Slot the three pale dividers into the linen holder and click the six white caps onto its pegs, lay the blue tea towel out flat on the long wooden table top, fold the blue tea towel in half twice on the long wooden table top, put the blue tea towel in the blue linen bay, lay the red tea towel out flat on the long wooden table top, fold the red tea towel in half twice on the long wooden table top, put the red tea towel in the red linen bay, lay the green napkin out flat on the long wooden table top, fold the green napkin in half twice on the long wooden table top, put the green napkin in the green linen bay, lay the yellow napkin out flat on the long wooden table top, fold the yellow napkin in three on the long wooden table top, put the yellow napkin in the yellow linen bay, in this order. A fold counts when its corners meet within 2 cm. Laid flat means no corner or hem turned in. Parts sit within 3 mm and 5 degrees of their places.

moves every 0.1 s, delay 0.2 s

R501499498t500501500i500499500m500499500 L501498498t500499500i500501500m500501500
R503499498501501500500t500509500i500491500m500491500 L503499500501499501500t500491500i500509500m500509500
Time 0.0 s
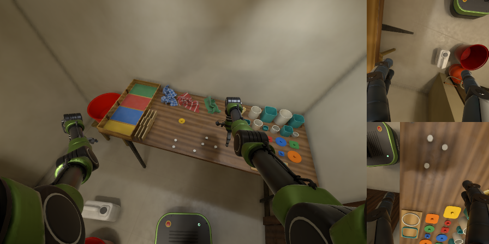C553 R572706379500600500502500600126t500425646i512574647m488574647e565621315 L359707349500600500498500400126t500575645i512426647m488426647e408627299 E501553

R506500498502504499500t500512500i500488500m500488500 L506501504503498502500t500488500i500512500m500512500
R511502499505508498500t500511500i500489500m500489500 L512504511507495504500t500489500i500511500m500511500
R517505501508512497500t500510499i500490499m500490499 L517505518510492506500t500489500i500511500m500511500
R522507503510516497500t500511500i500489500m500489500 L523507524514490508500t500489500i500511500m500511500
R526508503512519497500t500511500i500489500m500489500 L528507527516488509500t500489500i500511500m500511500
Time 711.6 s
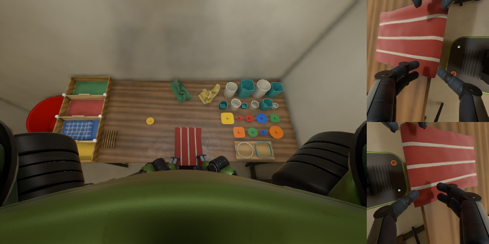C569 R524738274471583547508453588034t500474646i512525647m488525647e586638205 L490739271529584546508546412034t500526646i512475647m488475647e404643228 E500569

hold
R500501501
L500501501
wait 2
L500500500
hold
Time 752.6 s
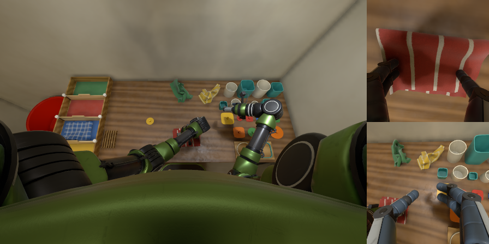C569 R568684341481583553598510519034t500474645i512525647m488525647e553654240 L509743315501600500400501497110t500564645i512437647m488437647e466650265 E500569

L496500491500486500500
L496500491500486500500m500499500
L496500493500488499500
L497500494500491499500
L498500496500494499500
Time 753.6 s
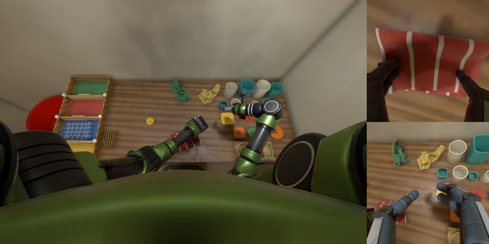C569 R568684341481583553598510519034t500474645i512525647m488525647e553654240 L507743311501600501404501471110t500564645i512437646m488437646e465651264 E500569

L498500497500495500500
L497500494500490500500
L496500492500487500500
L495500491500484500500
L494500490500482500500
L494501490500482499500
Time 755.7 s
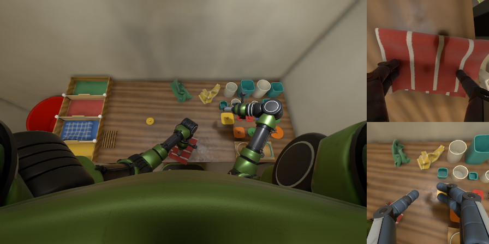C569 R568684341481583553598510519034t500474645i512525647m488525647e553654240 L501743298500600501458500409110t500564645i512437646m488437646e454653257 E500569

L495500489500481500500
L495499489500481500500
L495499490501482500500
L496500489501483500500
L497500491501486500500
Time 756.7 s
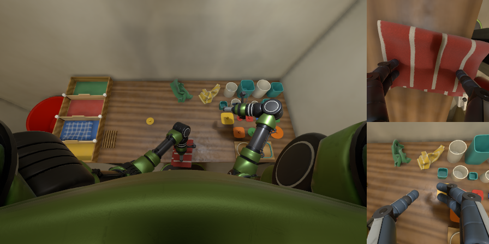C569 R565684342481583553597510520034t500474645i512525647m488525647e552654242 L497743292500600501499501400110t500564645i512437646m488437646e445654248 E500569

hold
hold
L500498499
L500496499
L500492499501500500500
L499489498
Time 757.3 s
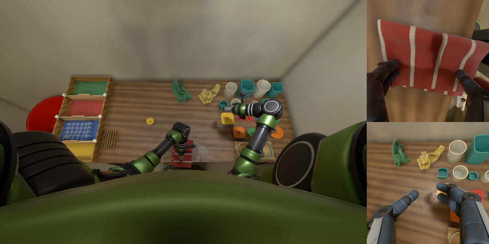C569 R568684341481583553598510519034t500474645i512525647m488525647e553654241 L499743292500600501499501400110t500564645i512437646m488437646e446654249 E500569

L499490498
L499493498501500499500
hold
hold
hold
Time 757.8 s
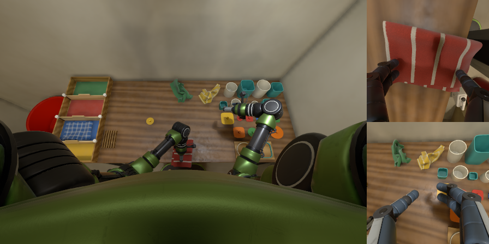C569 R568684341481583553598510519034t500474645i512525647m488525647e553654241 L499739291500600502498502400110t500564645i512437646m488437646e445654247 E500569

hold
L499497494504500500500t500492500i500509500m500510500
L498494488508500499500t500488500i500513500m500513500
L497494478513500499500t500488500i500512500m500513500
L497495472518500498500t500488500i500512500m500513500
L496497467521500498500t500488500i500513500m500513500
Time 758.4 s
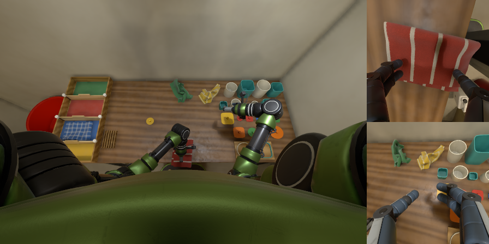C569 R568684341481583553598510519034t500474645i512525647m488525647e553654240 L498738290501600506499506400092t500556646i512447646m488446646e443654245 E500569

L495499465522500497500t500488500i500512500m500513500
L494501465522500497500t500498500i500502500m500502500
L494503465522500496500t500489499i500508500m500509500
L495504467521501496500t500499500i500501500m500501500
L495505470520501496500t500489498i500509499m500508499
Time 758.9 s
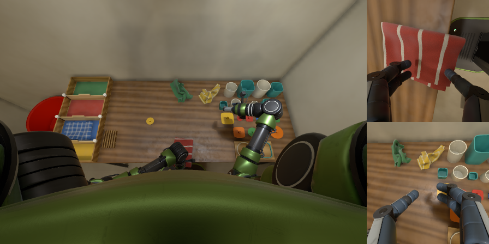C569 R565684342481583553597510520034t500474645i512525647m488525647e552654242 L495738278503594534501534406065t500542646i512460646m488460646e425651235 E500569

L497504476516501497500t500499500i500501500m500501500
L498503482512500497500
L499502488t500503501m500498501
hold
L500500497
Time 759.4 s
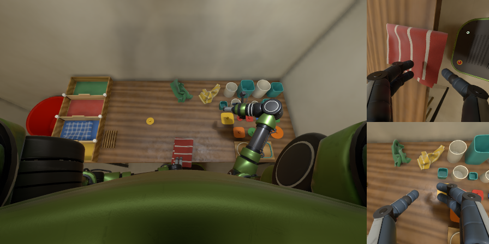C569 R565684342481583553597510520034t500474645i512525647m488525647e552654242 L494739269506584555502555416054t500536645i512465646m488465646e412648242 E500569

hold
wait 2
L500502499501500501500
L501504499502500501500
L502509499504500501500
L503512500505500502500
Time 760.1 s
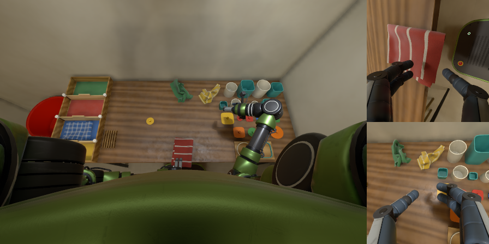C569 R565684342481583553597510520034t500474645i512525647m488525647e552654242 L494739268507583556502556417056t500537646i512464646m488464647e411648244 E500569

L503514500505499502500
L503513502505499502500
L502511505504499501500
L502508509503500501500
L500505513
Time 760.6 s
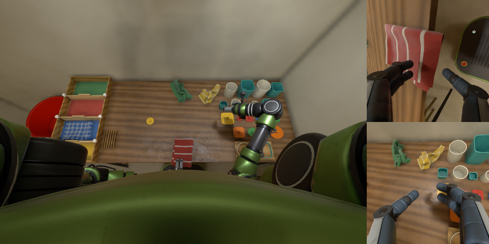C569 R565684342481583553597510520034t500474645i512525647m488525647e552654242 L495744269504579561501561420056t500537646i512464646m488464647e415650246 E500569

L499502515
L499500516
L500498516499500500500
L501496514497500500500
L501493511495500500500
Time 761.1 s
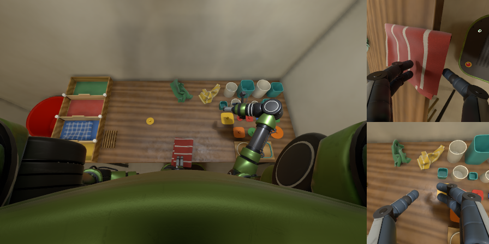C569 R565684342481583553597510520034t500474645i512525647m488525647e552654242 L495746273504578562501562422056t500537646i512464646m488464647e417650244 E500569

L500490508492500500500
L499488506490500500500
L499487505489500500500
L499487506488500500500
L500488507488500500500
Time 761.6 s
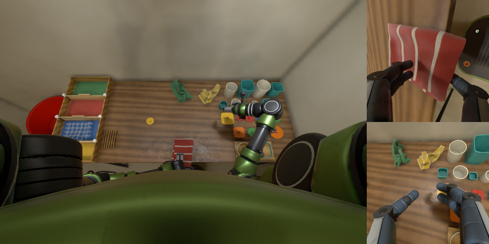C569 R565684342481583553597510520034t500474645i512525647m488525647e552654242 L495743278504583556501556417056t500537646i512464646m488464647e418650240 E500569

L501489509488500500500
L501492509488500500500
L501494510489500500500
L500496508491500500500
L500497506
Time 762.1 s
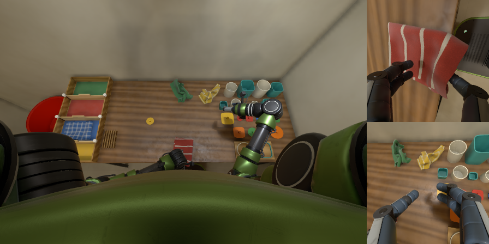C569 R565684342481583553597510520034t500474645i512525647m488525647e552654242 L495739280504591542501542409056t500537646i512464646m488464647e421651235 E500569

L500498504497500500500
hold
hold
L499500499
hold
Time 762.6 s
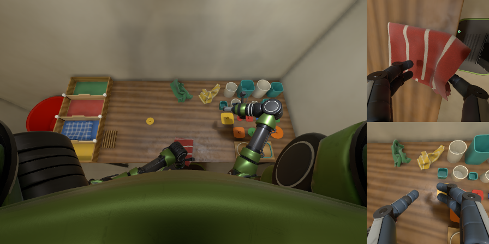C569 R565684342481583553597510520034t500474645i512525647m488525647e552654242 L495738283504594534501534406056t500537646i512464646m488464647e425651234 E500569

hold
L500500498t500495500i500505500m500505500
L500501497
L500501496t500495500i500505500m500505500
L500501496t500495500i500505500m500505500
L500501496t500495500i500505500m500505500
L500501496t500495500i500505500m500505500
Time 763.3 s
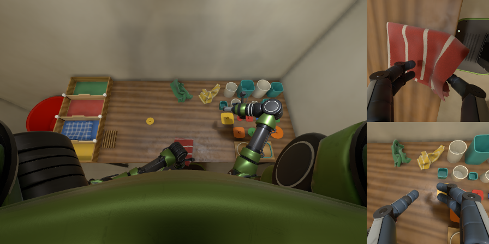C569 R565684342481583553597510520034t500474645i512525647m488525647e552654242 L495738282504594534501534406047t500532646i512469647m488469647e425651234 E500569

L500501496t500495500i500505500m500505500
L500500496t500495500i500505500m500505500
L500500496t500495500i500505500m500505500
L500500496t500495500i500505500m500505500
L500501495t500495500i500505500m500505500
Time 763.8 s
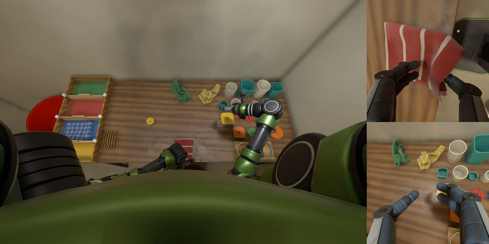C569 R565684342481583553597510520034t500474645i512525647m488525647e552654242 L495739281504594534501534406032t500525646i512476647m488476647e425651234 E500569

L500501495t500495500i500505500m500505500
L499501495t500495500i500505500m500505500
L499501495t500495500i500505500m500505500
L499501496t500495500i500505500m500505500
L499501496t500495500i500505500m500505500
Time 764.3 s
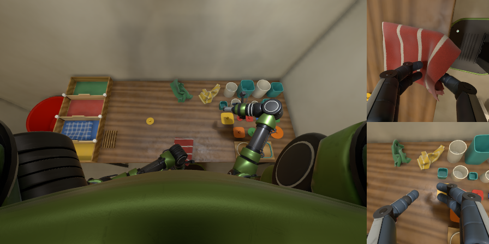C569 R565684342481583553597510520034t500474645i512525647m488525647e552654242 L495739279504594534501534406017t500518646i512483647m488483647e424651234 E500569

L499502496t500495500i500505500m500505500
L500501495t500495500i500505500m500506500
L500501495t500494500i500505500m500506500
L500501495t500494500i500505500m500506500
L500501496t500493499i500506499m500507499
